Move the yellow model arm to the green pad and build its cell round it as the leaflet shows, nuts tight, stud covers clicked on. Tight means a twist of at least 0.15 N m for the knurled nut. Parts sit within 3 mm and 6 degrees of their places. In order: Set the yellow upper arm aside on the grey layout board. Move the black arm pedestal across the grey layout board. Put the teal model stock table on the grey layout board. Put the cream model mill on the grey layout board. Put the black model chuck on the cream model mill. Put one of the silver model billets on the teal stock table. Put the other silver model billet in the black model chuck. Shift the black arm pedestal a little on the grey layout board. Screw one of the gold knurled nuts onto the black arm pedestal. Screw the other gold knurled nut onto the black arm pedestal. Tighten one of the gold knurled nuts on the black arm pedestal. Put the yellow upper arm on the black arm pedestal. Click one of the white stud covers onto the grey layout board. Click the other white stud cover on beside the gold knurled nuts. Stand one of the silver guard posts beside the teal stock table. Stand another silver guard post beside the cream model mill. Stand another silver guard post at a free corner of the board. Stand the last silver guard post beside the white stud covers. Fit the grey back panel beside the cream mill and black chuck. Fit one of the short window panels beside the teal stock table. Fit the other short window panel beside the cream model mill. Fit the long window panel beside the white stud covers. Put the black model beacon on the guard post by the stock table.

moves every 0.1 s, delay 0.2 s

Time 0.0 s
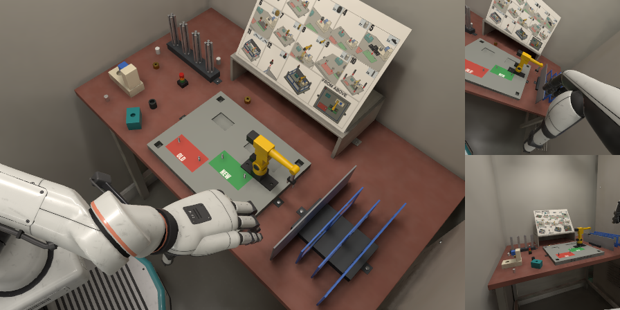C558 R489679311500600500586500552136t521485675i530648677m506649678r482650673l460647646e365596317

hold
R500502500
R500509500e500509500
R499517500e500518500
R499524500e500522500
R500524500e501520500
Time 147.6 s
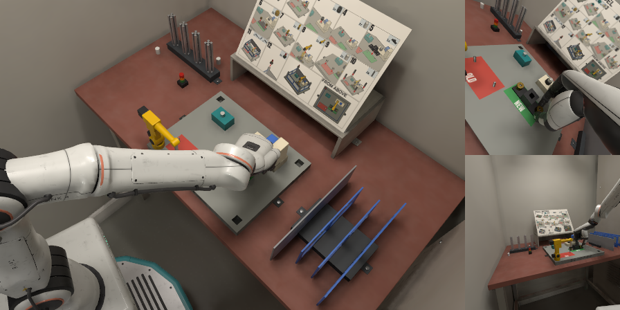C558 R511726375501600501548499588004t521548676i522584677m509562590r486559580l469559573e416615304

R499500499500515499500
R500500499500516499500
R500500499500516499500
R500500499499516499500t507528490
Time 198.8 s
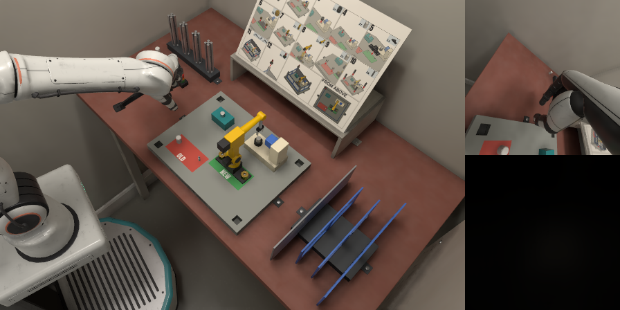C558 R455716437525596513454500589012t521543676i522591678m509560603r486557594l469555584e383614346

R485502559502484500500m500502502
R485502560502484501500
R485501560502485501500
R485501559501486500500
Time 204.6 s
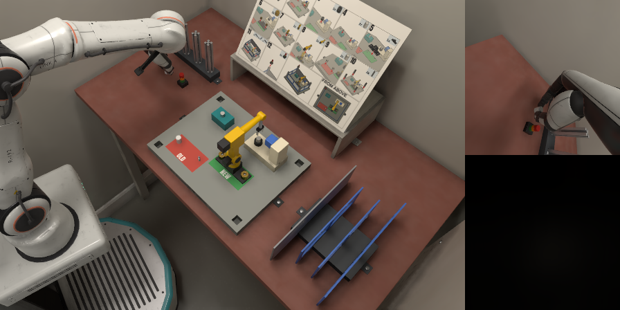C558 R451720462521596518439499579001t521549676i523580678m509564590r486560580l469560572e395618359

R521493439498518500500
R521493440498518500500
R521493440498518500500
R522493441498517499500
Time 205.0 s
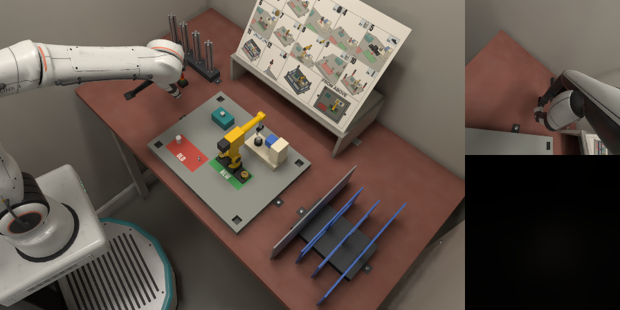C558 R462717433524596511466498594001t521549676i523580678m509564590r486560580l469560572e384614345

R523493440498516499500
R522493440498515500500
R522494440498515500500
R521498445498513500500
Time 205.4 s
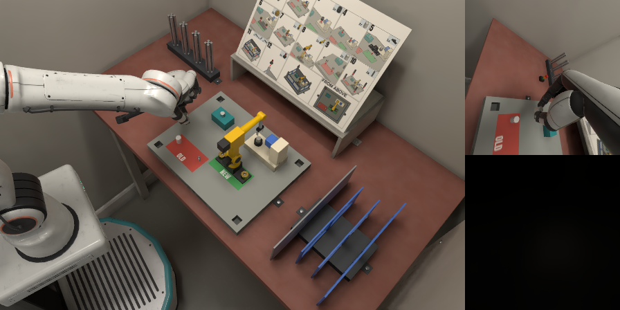C558 R470714410526596506486498599001t521549676i523580678m509564590r486560580l469560572e373613339

R518504453497509500500
R512512469497506500500
R506517485498504500500
R502512495
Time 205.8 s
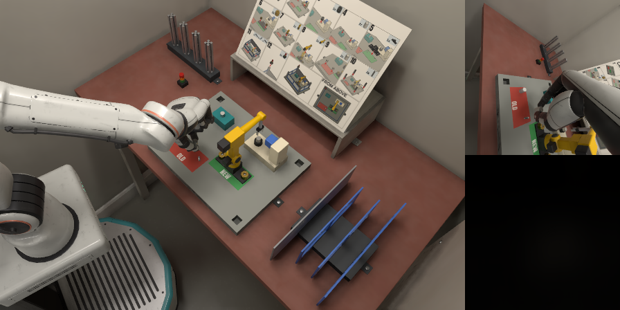C558 R478716389527596501501498600001t521549676i523580678m509564590r486560580l469560572e371614339

hold
hold
hold
hold
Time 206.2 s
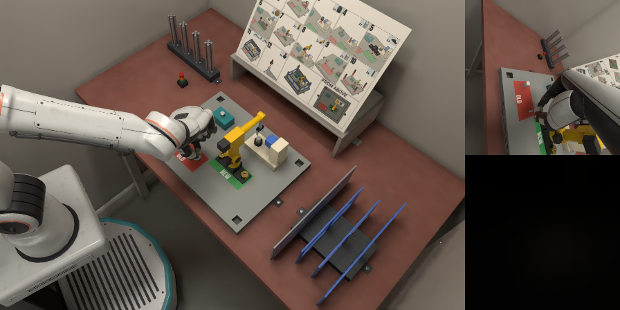C558 R478718388527596500502500600001t521549676i523580678m509564590r486560580l469560572e372613339

R500500500
hold
hold
R500500500
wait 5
R500501500t502513496i501487495r500501499
R500503500
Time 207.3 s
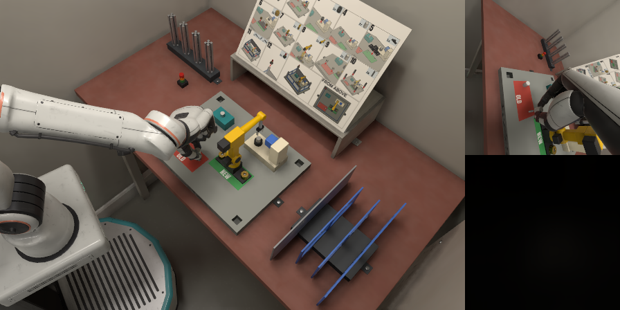C558 R478719389527596500502500600001t521549676i523580678m509564590r486560580l469560572e372613339

R500505500501500499500t503514496i502486495
R500506500
R500505500501500499500
R500505500
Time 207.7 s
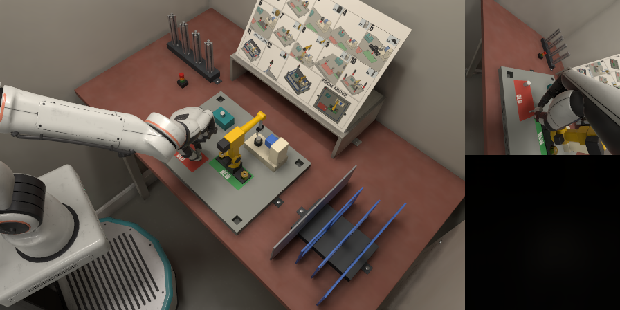C558 R478721389528596501502499600001t522549676i523580678m509564590r486561579l469560572e373613339

R500505499
R500506499
R499505500
R499505500
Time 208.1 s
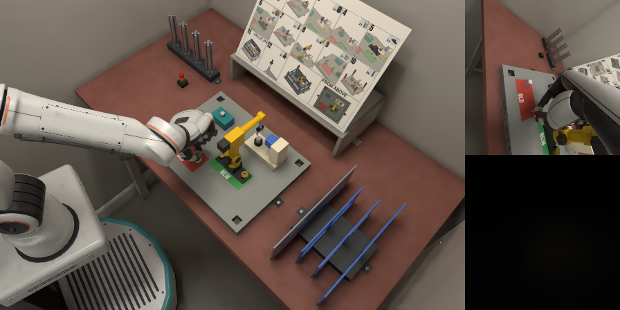C558 R478723389528596501502498600001t523549676i523580678m509564590r486561579l469560572e374613340

R500505499
R500505499
R500505500t500514496
R499505500
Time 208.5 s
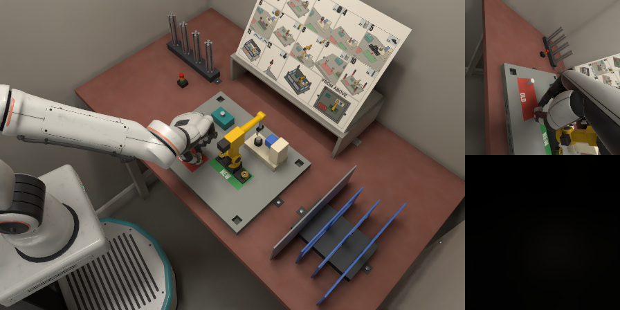C558 R478726389528596501502498600001t523549676i523580678m509564590r486561579l469560572e376613340

R499506499
R499504499
hold
hold
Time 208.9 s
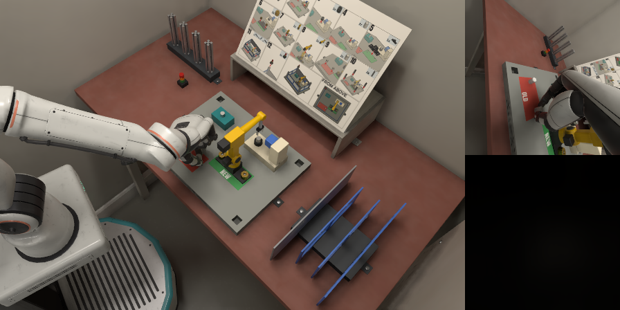C558 R478728389528596501502498600001t521550676i523580678m509564590r486561579l469560572e377613340

R500501500t501507498i501493498
Rt501500500i500499500
Rt500499500i500501500
Rt500499500i500502500
Rt500498500i500502500
Rt500498500i500503500
R499498500t500491500i498512500m500498504r500500504l501498504
R499495500t500490500i498514500m500496506r500498505l500498504
R500484500t500493500i498510500m500499510r500497510l501497508
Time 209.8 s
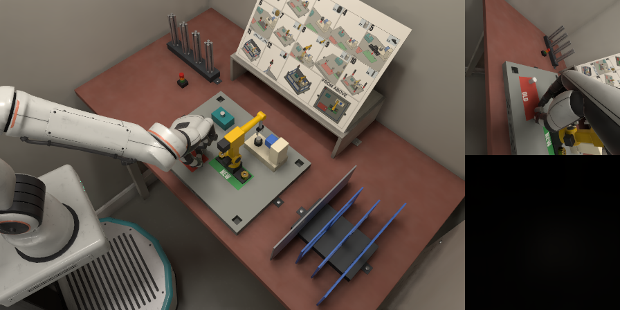C558 R478728389528596501502498600008t521545676i523585678m509563590r486561580l469559573e376613340

R501473503500501500500t500500501i500502500m500500506l500499504
R503465519500505502500t500502500i500498500m500500504r500500505
R504465537500510504500m499500503r500500503l500500502
R505469551501513504500m499500503r500500503
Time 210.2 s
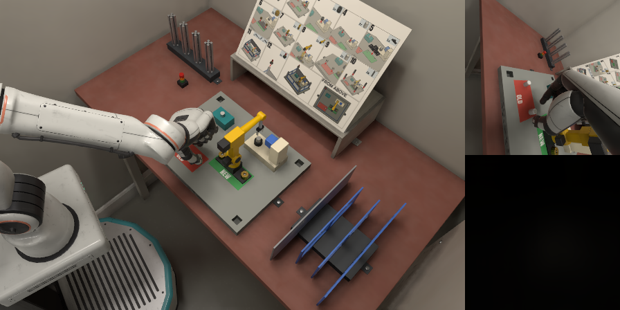C558 R479718392527596500505498600017t521539677i521594678m510561599r486558590l469557579e372613339

R505476556501515504500m500500503r500500503l500500502
R505479557502516504500m500500503r500500502l500500502
R505481555503516504500m500500503l501500502
R505481554504516504500m500501503r500499501
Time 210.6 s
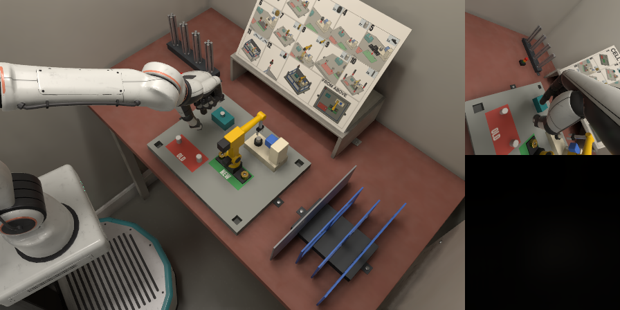C558 R481705418518598495530499595016t521540676i521594678m509560603r486558593l469557582e376613340

R505481555504517504500l501499501
R505481555504517503500l500499501
R506480557504517503500l500499501
R506479559505517503500m499501501
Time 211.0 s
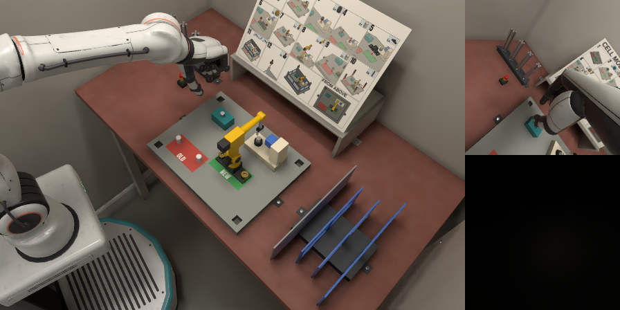C558 R483698442509599495554499584016t521540676i521593678m509561605r486557594l469556584e384614347

R505481558505516503500
R505484556504514502500
R505490552503511501500
R503500537503508500500
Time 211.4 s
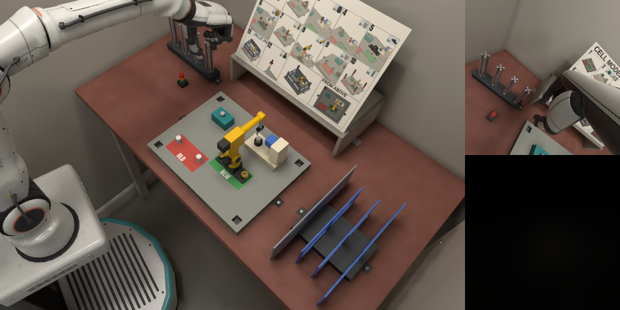C558 R485690467503600499571499570016t521540676i521593678m509562606r486557594l469555584e394618361

R501510519503504500500
R500511505
R500506500
hold
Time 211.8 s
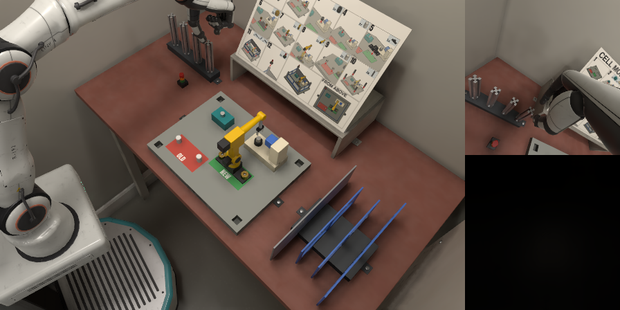C558 R485693475502600501575498566016t521540676i521593678m509562606r486557594l469555584e398621368

hold
hold
R500499498500501500500
hold
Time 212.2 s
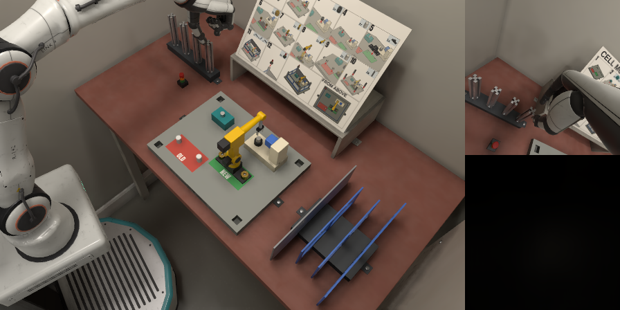C558 R485694475503600501575497566016t521540676i521593678m509562606r486557594l469555584e398621368

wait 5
R499498498
R499498497
hold
hold
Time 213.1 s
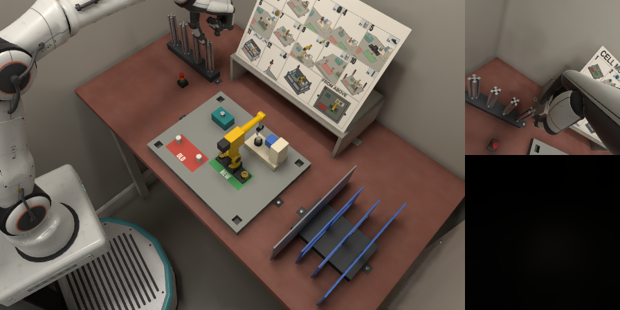C558 R485694475503600501576497565016t521540676i521593678m509562606r486557594l469555584e398621368

R499501499
R496510502
R494520504501500500500
R495524503
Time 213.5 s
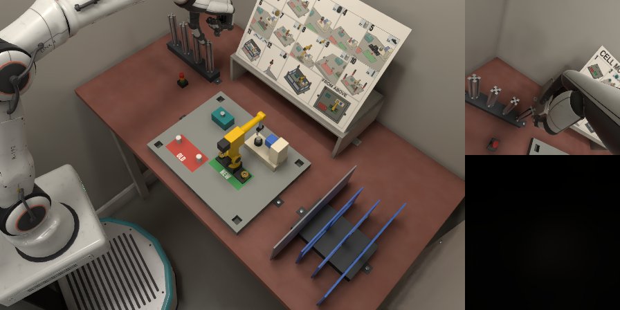C558 R485695475503600501576497565016t521540676i521593678m509562606r486557594l469555584e398621368

R498521500
R499512498
hold
hold
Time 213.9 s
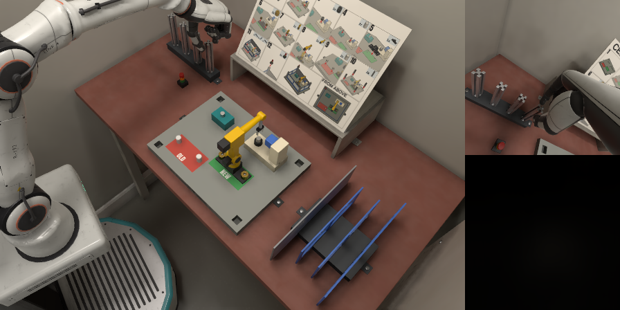C558 R484704477503600501576497565016t521540676i521593678m509562606r486557594l469555584e398621369

hold
Rt500501500i500497500
Rt500507500i501492500
Rt500511500i501488500
Rt500510500i501489500
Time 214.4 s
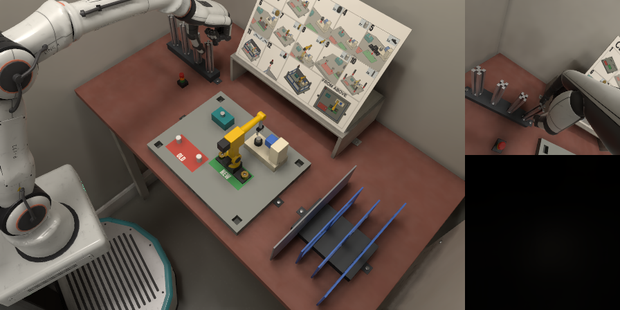C558 R484704477503600502576497565015t521540676i522592678m509562606r486557594l469555584e398621369

Rt500505500i500494500
Rt501502499i501495498m500500499
Rt501509496i502489495m500500496r500501496l501501497
Rt502517494i503483493m500499495r500500496l501501496
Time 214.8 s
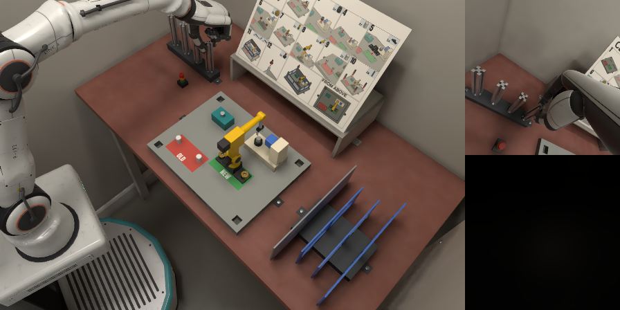C558 R484704477503600502576497565005t521547677i522584679m508562606r486557594l469555584e398621369

Rt502519494i503483494m500500495r500500496
Rm500500495r500500496l501501497
Rm500500496r500500496l501501497
Rm500500496r500500496l501501497
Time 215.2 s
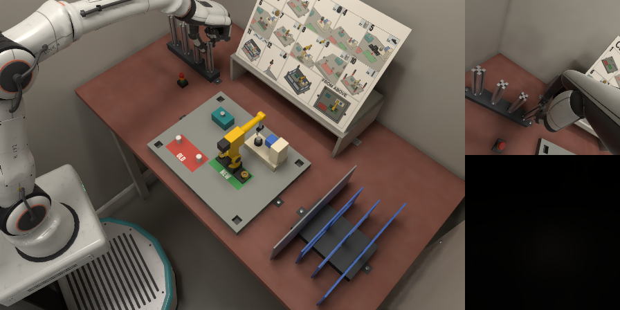C558 R484704476503600502576497565004t522548676i523583678m509562600r486557589l470557580e398621369

R500497499i502483494m500500496r500501496l500501497
R500490499
R500482498m500500496r499501496l500501497
R501476496m500500496r499501496l500501497
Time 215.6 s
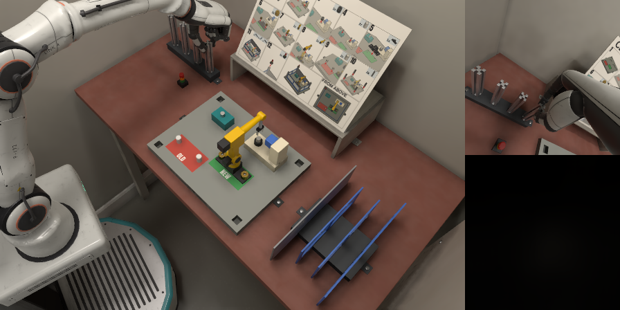C558 R484703477503600502576497565004t522548676i523583678m509562595r486558584l470558576e398621369

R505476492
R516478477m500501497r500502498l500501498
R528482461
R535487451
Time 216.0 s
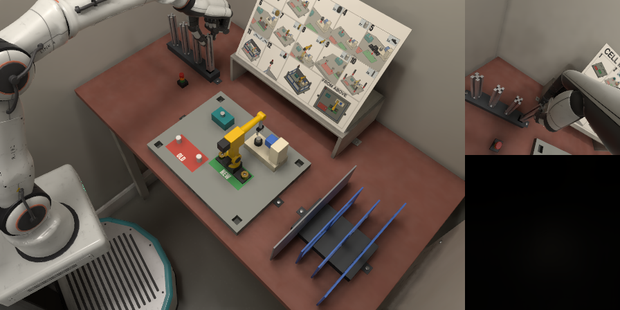C558 R485695474503600502576497565004t522548676i523583678m509563591r486558581l469559573e397620366

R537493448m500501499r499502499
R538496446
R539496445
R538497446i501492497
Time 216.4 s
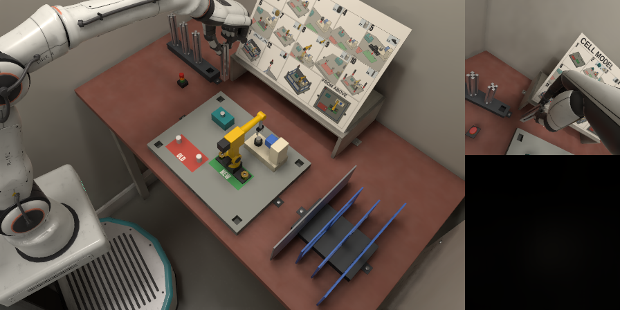C558 R501690453503600502575496566000t522552675i524578676m509564589r486561580l469560572e399618359

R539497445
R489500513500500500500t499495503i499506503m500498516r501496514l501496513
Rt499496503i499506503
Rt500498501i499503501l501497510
